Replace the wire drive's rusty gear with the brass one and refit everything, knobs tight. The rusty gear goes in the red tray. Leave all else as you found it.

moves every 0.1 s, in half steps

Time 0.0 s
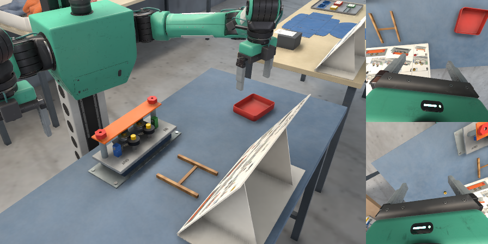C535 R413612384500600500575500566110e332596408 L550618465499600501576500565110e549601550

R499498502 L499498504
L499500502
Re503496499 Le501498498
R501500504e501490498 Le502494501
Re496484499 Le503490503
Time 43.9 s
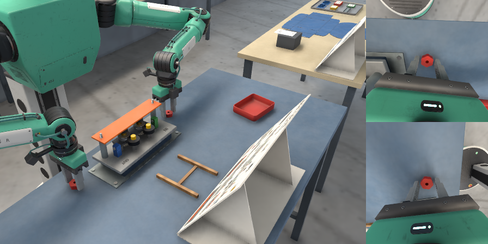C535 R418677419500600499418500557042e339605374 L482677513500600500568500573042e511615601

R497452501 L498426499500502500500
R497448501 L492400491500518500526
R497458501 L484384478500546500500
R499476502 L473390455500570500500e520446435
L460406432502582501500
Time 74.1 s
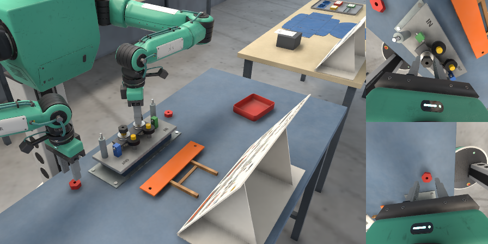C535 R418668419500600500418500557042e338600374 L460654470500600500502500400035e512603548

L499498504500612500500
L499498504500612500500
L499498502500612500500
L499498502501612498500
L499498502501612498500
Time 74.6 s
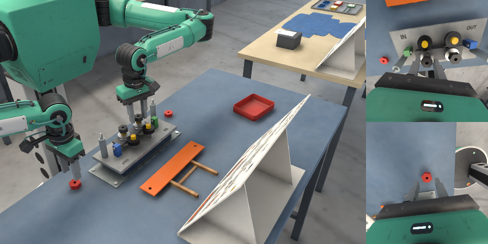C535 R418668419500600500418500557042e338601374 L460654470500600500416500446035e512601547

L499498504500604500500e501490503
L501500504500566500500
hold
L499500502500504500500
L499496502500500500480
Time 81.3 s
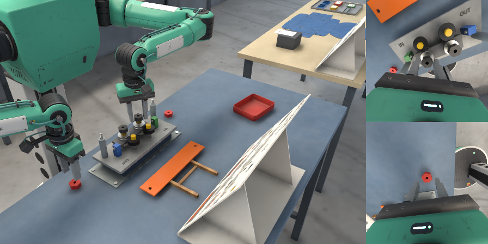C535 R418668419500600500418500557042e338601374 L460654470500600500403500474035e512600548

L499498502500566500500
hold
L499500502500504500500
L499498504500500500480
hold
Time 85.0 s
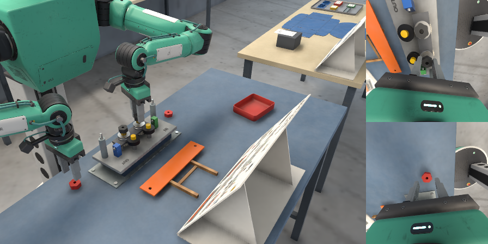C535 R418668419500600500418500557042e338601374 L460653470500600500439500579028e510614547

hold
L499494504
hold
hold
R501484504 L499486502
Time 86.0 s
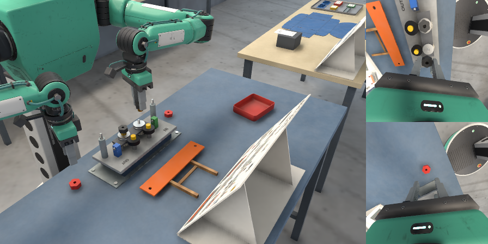C535 R420652422500600500451500587042e340596374 L464642471500600500440500580028e512603548

R530442535500602500500 L587492544499524502500e519494576
R536450544501604498494 L607498552500538500500
R540460549501604498500e569482502 L614500557501546498500
R542472552501604498500e576482506 L614504557501550498500
R545484555503604499500e579486509 L610526556501552498500
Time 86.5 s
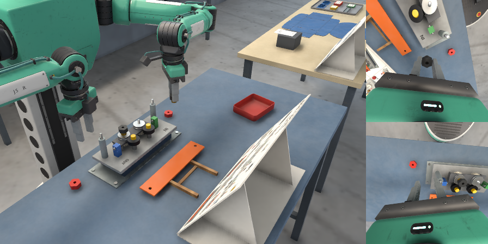C535 R430642433500600500542500591036e357591374 L492643485500600500474500597028e516601572

R547492556503604499500e582492515 L603552551500552500500
R549494554501604498500e581494516 L585578541500552500500
R549498556500604500500e583492521 L564598530501550498500
R547498556501604498500 L540606520501546498500
R545502555501602498500 L522604511501538498500
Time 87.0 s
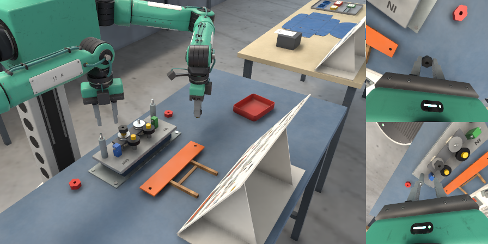C535 R443641447500600499598500519036e378588380 L510666493499600500518500598028e515610586

R544514551501588498500 L508580507499522497500
R539528547501568498500 L501554503498510499500
R523532531501540498500 L498530499
R508526513 L496518499
R499516502
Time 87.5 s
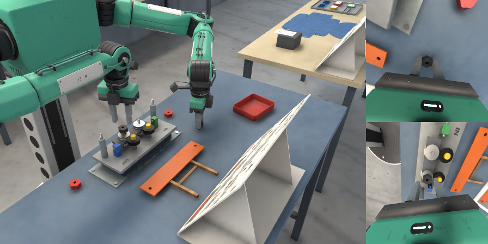C535 R451648456500600499597500477036e391591385 L511677494500600499525501597028e513615587

R498508499
R498504499
Re500498500
hold
hold
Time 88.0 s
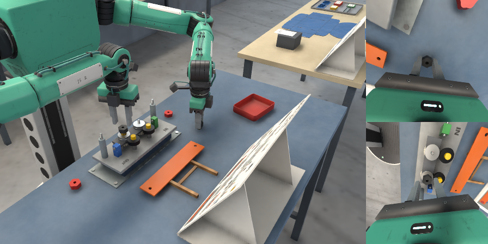C535 R450649456500600500597500478036e391592385 L511677493500600499525500597028e513615587

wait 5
R498498499
hold
R498498499
hold
hold
L498498499500500500500
hold
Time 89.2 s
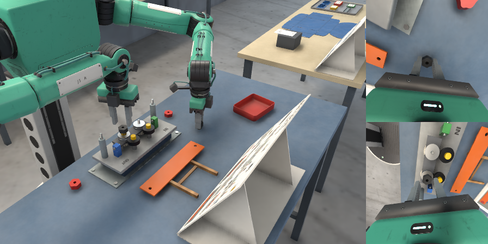C535 R450648455500600500597500478036e391592385 L511677493500600500525500597028e513615587

hold
L497498501
L497498501500500500515
R498508499 L497498501500500500508
R499522497
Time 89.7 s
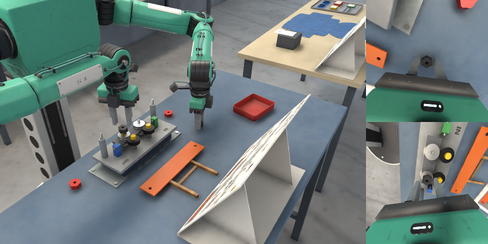C535 R451650455500600500598500478036e391592385 L511677493500600500525500597036e513615587

R499530497
R498528499
R497518501 L497494501
L497486501
L496468501
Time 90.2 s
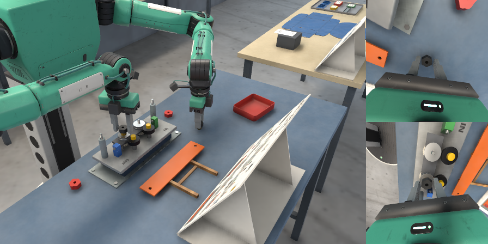C535 R451655455500600500598500478036e390595385 L511675494500600500525500597036e513614587

L496450501
L498448499
L498460499
L498478499
hold
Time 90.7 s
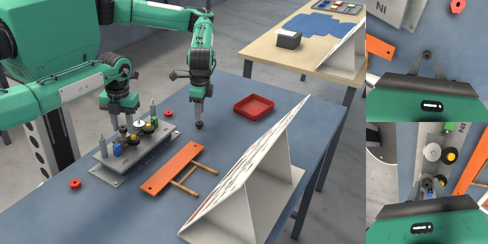C535 R451655455500600500598500478036e390595385 L511666493500600500525500597036e514611587

hold
R497498501500500500479 L497498501
hold
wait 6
L498498499
L496498499
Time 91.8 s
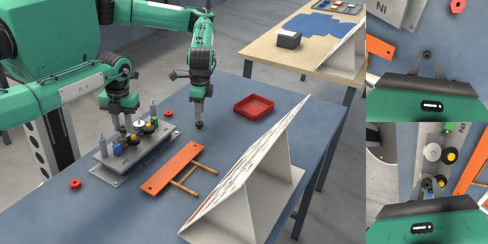C535 R450655455500600500598500478028e391595385 L511666493500600500525500597036e514611587

hold
hold
R498498499500454500500
R498498499500408500500
R498498499500386500500e500492500
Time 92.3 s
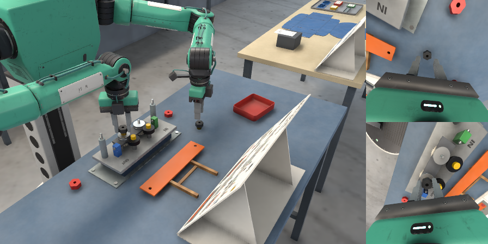C535 R451655455500600500598500519028e390595385 L511666493500600500525500597036e514611587

R498498499500384500500
R498498499499384502500
R498498499499386502500
R498498499497386501500e504492501
R498498499498386499500
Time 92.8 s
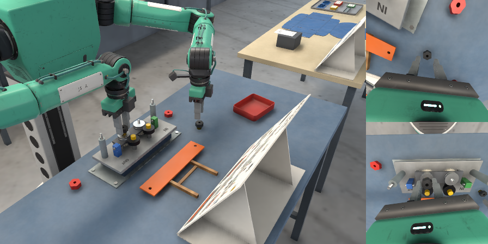C535 R451655455500600501532499595028e390594385 L511666493500600500525500597036e514611587

R498498499497386501500
R498498499497386501500e504494501
R498498499498384499500
R498498499498384499500
R498498499498386499500
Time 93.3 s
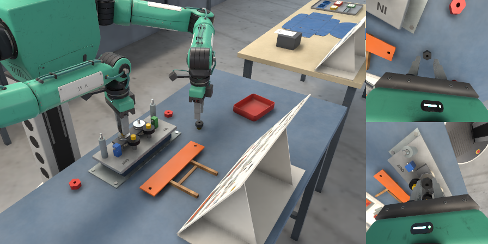C535 R451655455500600501434499575027e390593385 L511666493500600500525500597036e514611587

R498498499498386499500e502492501
R498498499498386499500 L498498499
R498498499498386499500
R498498499498384499500
R498498499498384499500e503496499
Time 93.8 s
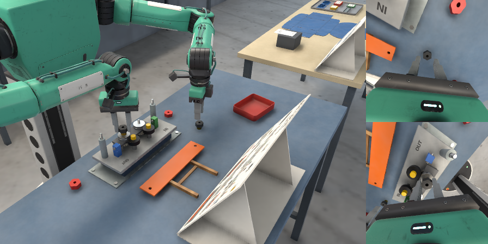C535 R450655455499600501402499481027e390592385 L511666493500600500525500597036e514611587

R498498499498386499500
R498498499498386499500
R498498499499386497500e498494499
R498498499499386497500
R498498499498386499500
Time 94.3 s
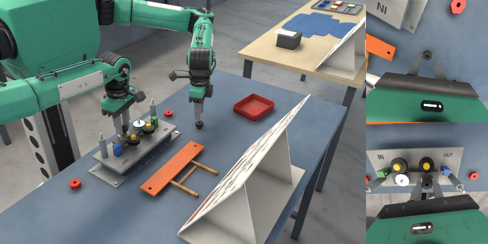C535 R450655455500600500467500406027e390591385 L511666493500600500525500597036e514611587

R498498499498384499500
R498498499498384499500e502498501
R498498499498392499514
R498498499498432499507
R498500499498474499500
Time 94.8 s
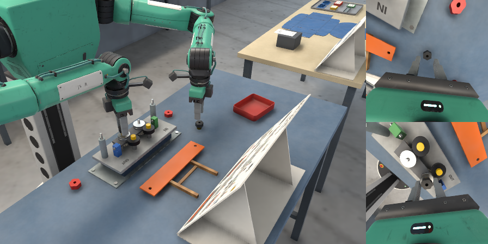C535 R450655455500600500547500412034e390591385 L511666493500600500525500597036e514610587

hold
R497498501500500500500
hold
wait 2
R497500501500544500500
R497500501500588500500
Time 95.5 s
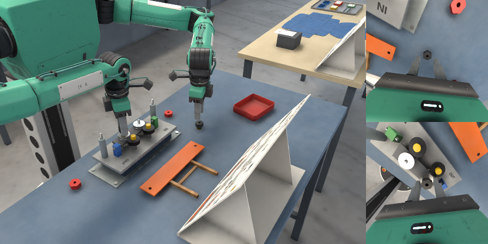C535 R450655455500600500528500404034e391591385 L511666493500600500525500597036e514610587

R498498499501608498500
R498498499501608498500e500500500
R497498501501608498500
R497498501500610500500
R497498501502610501500
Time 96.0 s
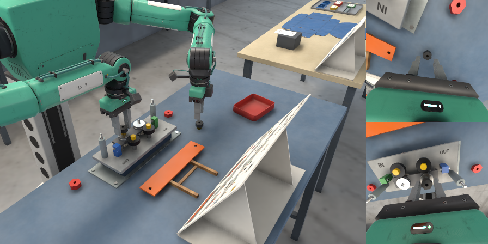C535 R450655455500600500435500424034e390592385 L511666493500600500525500597036e514610587

R498498499503608499500e501504503
R498498499501608498500
R497498501500608500500
R497500501500608500500
R499500502500608500500e502506501
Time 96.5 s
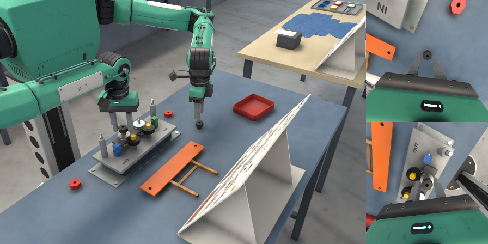C535 R450655455500600500401500512034e390594385 L511666493500600500525500597036e514610587

R497498501500608500500
R498498499501610498500e500500500
R498500499501610498500
R498498499500608500500
R497496501502608501500
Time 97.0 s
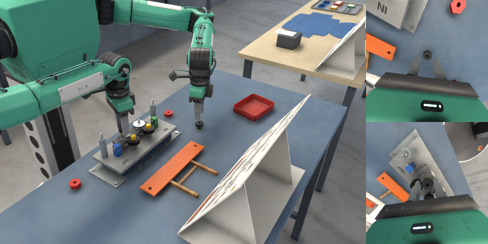C535 R451655455500600500456500590034e390595385 L511666493500600500525500597036e514610587

R497498501503608499500e501506503
R497498501501608498500
R497498501500608500500
R497500501500608500500
R498500499501610498500e501504503
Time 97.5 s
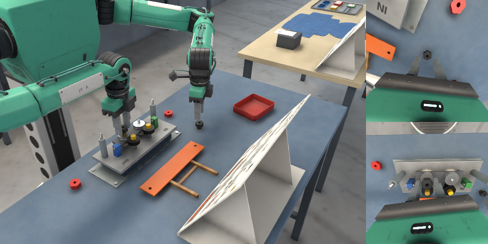C535 R451655455500600500551500586034e390597385 L511666493500600500525500597036e514610587

R498500499501610498500
R498498499501608498500
R497498501503608499500e498506499
R497498501500602500500
R497498501500564500500
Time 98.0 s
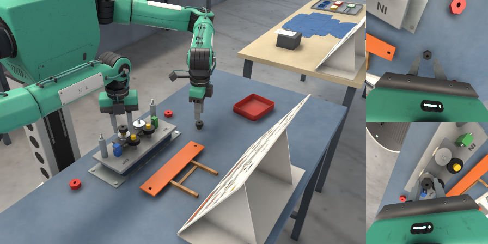C535 R450655455500600500599500516034e390598385 L511666493500600500525500597036e514610587

R497498501500524500500
hold
R498498499500500500481
hold
hold
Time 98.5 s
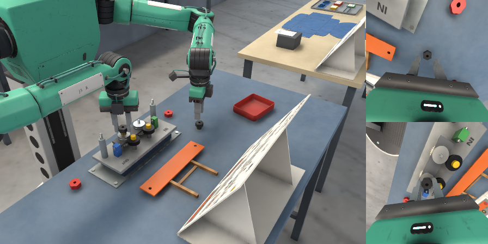C535 R450655455500600500600500505028e390598385 L511666493500600500525500597036e514610587

hold
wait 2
R497500501500454500500
R497498501500408500500
R497498501500390500500
R497498501500390500500e500494500
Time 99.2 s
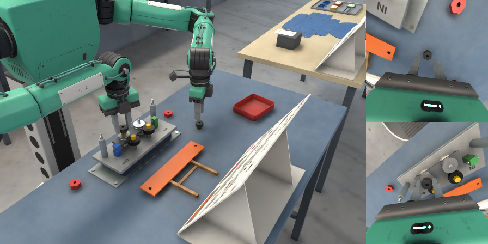C535 R451654455500600500578500562028e390598385 L511666493500600500525500597036e514610587

R497498501500388500500
R497500501500388500500
R498498499498388499500e502492501
R496498499498388499500
R496498499497388501500
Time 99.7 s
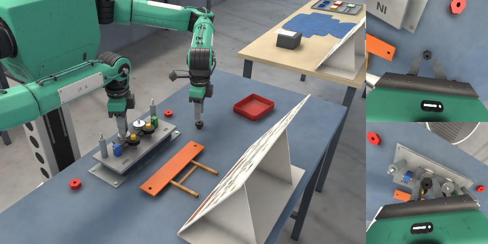C535 R451654455500600501488499599028e390596385 L511666493500600500525500597036e514610587

R496498499497388501500e504490501
R496498499498388499500
R496498499497388501500
R496498499497388501500
R496498499498388499500e502490501
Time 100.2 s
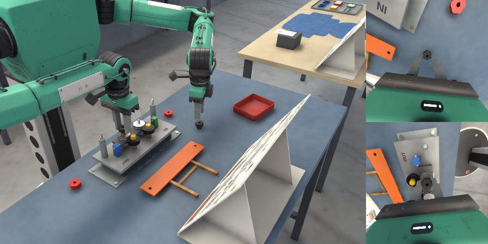C535 R451654455500600501409499541028e390594385 L511666493500600500525500597036e514610587

R498498499498388499500
R499498497498388499500
R499498497498388499500
R499498497498388499500e502494501
R499498497498388499500
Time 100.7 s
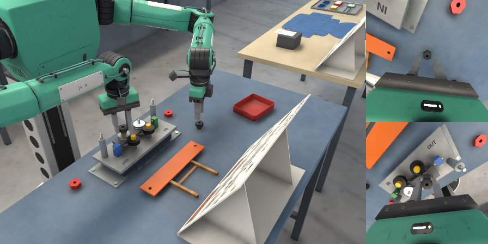C535 R450654455499600501417500444028e390593385 L511666493500600500525500597036e514611587

R499498497498388499500
R499498497498388499500e502492501
R499498497498388499500
R498498499498388499500
R500498500498388499500
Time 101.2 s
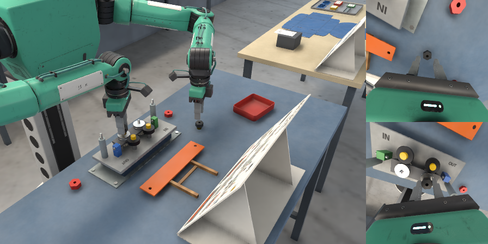C535 R450654455499600501504501400028e390592385 L511666493500600500525500597036e514610587

R500498500498388499500e502494501
R500498500499396497514
R500498500499434497507
R498500499498474499500
hold
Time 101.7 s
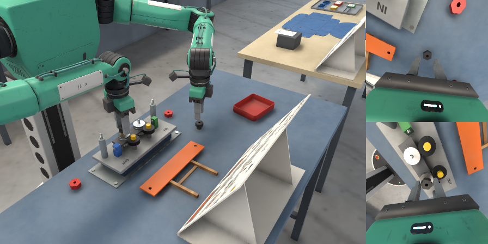C535 R451654455500600500561500420035e390591385 L511666493500600500525500597036e514610587

hold
hold
R497498501
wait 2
R497498501500546500500
R497498501502590501500e502502501
R497500501503610499500
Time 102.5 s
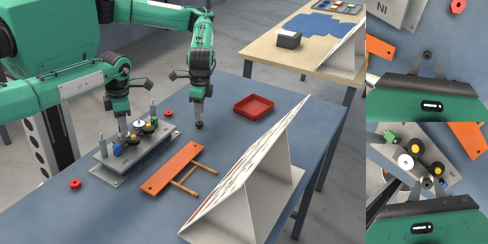C535 R451654455500600500523500403035e391591385 L511666493500600500525500597036e514610587

R498498499501612498500
R498498499500612500500e502502501
R498498499500612500500
R497498501500612500500
R497498501501612498500
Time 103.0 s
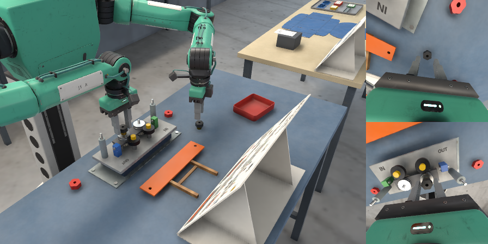C535 R451654455500600500429500430035e390592385 L511666493500600500525500597036e514610587

R497500501501612498500e500504500
R497500501500612500500
R497498501500612500500
R498498499500612500500
R498498499500612500500e502504501
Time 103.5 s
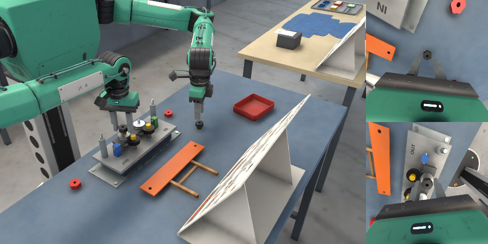C535 R451654455500600500403500524035e390594385 L511666493500600500525500597036e514610587

R497498501501612498500
R497498501501612498500
R497498501503612499500e501504503
R497500501502612501500
R498500499500612500500
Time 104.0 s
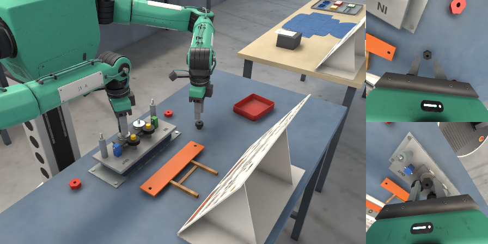C535 R450654455500600500470500595035e390594385 L511666493500600500525500597036e514610587

R498500499500612500500
R498498499501612498500e498506499
R497498501501610498500
R497498501501610498500e500504500
R497498501501612498500
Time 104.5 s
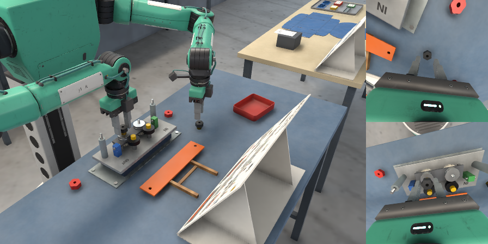C535 R450654455500600500565500576035e390596385 L511666493500600500525500597036e514610587

R498498499503612499500
R497498501502612501500e500504500
R498500499500604500500
R498498499500566500500
R497500501500526500500
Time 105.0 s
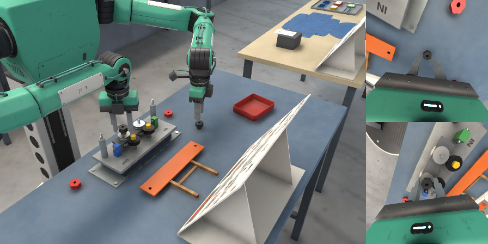C535 R450654455500600500600500506035e390598385 L511666493500600500525500597036e514610587

hold
R497498501501500498481
hold
hold
hold
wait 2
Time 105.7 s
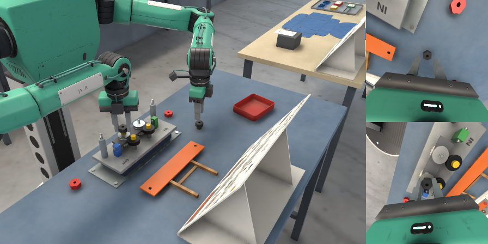C535 R450654455500600500600500505027e390598385 L511666493500600500525500597036e514610587

R497498501500454500500
R497498501498408499500
R497498501498390499500
R497498501499390502500e504492501
R498498499497388501500
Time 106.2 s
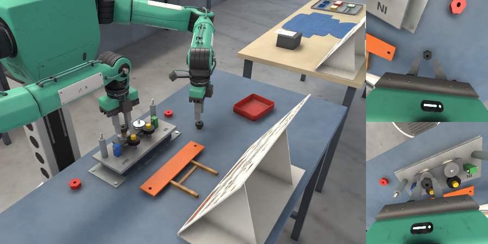C535 R451654455500600501564499577027e390597385 L511666493500600500525500597036e514610587

R498498499498388499500
R498498499497388501500e504492501
R496498499497388501500
R496498499498388499500
R496498499497388501500e504490501
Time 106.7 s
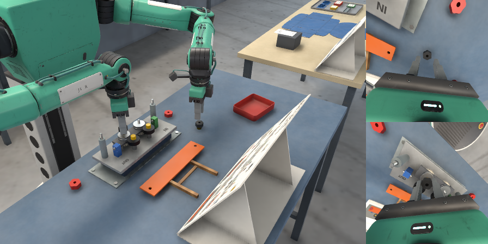C535 R451654455500600501468499595027e390595385 L511666493500600500525500597036e514610587

R496498499497388501500
R496498499498388499500
R496498499496388499500
R498498499496388499500e504492501
R498498499498388499500
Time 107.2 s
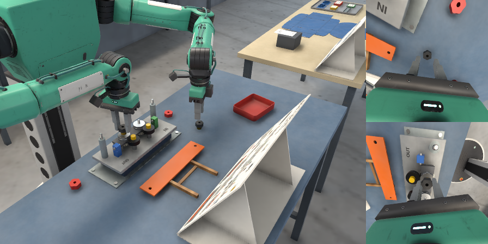C535 R450654455499600501403499522027e390594385 L511666493500600500525500597036e514610587

R499498497498388499500
R499498497498388499500
R499498497498388499500e502494501
R499498497499388497500
R499498497499388497500
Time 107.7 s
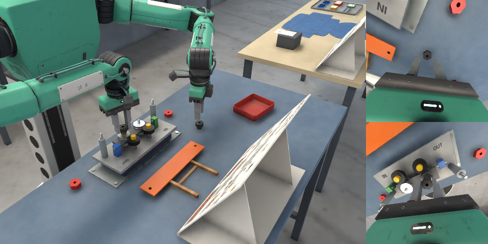C535 R450654455499600501430500428027e390593385 L511666493500600500525500597036e514610587

R499498497498388499500e502492501
R498498499498388499500
R498498499499388497500
R500498500498388499500
R500498500498388499500e503494499
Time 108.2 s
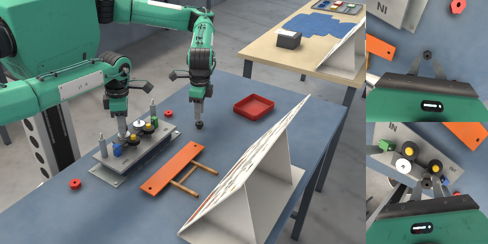C535 R450654455499600500524500403027e391592385 L511666493500600500525500597036e514610587

R500498500498396499514
R500498500498434499508
R498498499501474498500
hold
hold
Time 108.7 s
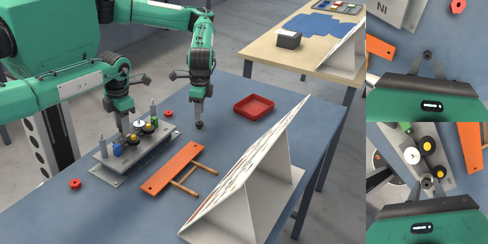C535 R450654455500600500560500420035e390591385 L511666493500600500525500597036e514610587

hold
hold
R499498502500546500500
R497498501500590500500e504500501
R497498501500610500500
R498498499500612500500
